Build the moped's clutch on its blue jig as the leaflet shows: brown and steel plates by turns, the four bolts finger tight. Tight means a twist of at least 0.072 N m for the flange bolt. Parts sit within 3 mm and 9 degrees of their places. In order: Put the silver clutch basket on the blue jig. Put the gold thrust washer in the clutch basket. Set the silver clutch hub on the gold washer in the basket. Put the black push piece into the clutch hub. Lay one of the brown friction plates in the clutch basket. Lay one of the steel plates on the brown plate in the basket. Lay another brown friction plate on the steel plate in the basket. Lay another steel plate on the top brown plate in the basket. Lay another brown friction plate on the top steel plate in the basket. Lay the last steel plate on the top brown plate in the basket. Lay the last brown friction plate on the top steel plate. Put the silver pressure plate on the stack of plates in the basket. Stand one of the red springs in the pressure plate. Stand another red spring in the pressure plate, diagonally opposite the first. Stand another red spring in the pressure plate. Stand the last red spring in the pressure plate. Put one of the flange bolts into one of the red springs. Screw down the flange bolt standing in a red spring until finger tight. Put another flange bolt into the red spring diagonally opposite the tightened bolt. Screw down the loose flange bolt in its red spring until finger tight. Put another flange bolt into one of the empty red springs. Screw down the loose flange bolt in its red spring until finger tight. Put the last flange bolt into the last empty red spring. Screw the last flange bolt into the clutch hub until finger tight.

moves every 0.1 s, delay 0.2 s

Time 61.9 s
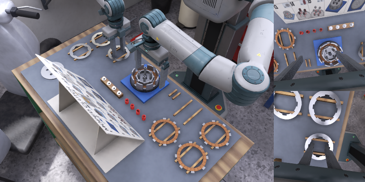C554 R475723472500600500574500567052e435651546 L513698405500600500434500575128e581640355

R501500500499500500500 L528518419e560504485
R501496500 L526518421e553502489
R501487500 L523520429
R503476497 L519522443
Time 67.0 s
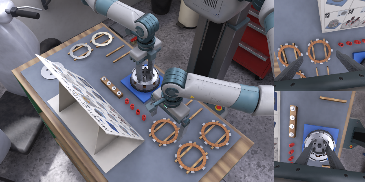C554 R507711425500600500575500566053e450646488 L526713363500600500434500575128e610645349

hold
hold
hold
R500499502
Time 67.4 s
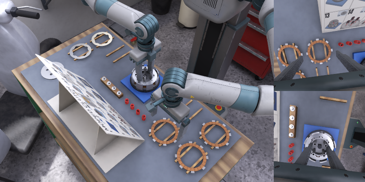C554 R507711425500600500575500566053e450647488 L526713363500600500434500575128e610645349

hold
hold
R501500502
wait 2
R500499501
R500499501500499500490
hold
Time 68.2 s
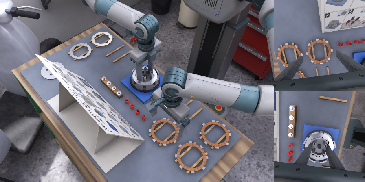C554 R507712425500600500575500566053e450647488 L526713363500600500434500575128e610645349

hold
hold
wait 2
R500487502500500500504 L499507500
R501474503 L497516499500499500500
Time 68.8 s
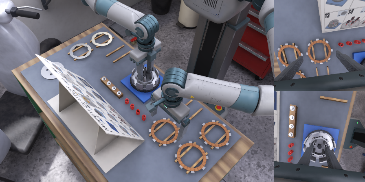C554 R507712425500600500574500567043e450647488 L526713363500600500434500575128e610645349

R500456503 L497522499
R497445506500500500497 L497523499
R485447520 L498521499
R472458537 L498518500
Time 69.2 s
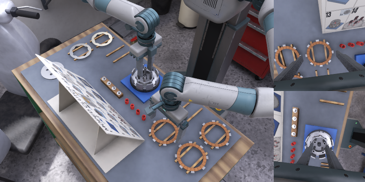C554 R507701425500600500574500567044e449640488 L525719363500600501433500574128e610648350

R459481554 L499512501
R452500564500500500496e467500576 L499505501499500501492
R450513570
R451516571 L500499501500500500500
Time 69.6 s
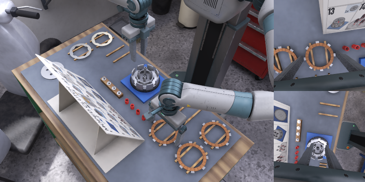C554 R496691439500600499574500567040e441635503 L525724362500600500433500574126e609650350

R451516571
R450515569 L500497501
R449517570 L500488501
R449518571 L499476504
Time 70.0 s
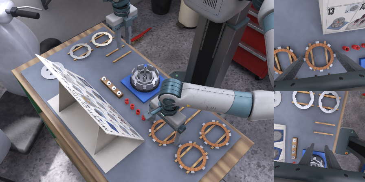C554 R479697461500600499574500567040e434638533 L525724362500600501433500574121e609650350

R450518572e508502597 L496465516
R452518571e514499591 L493460532e485482499
R458520564e518500578 L488463552
R464522553e518502564 L483467566
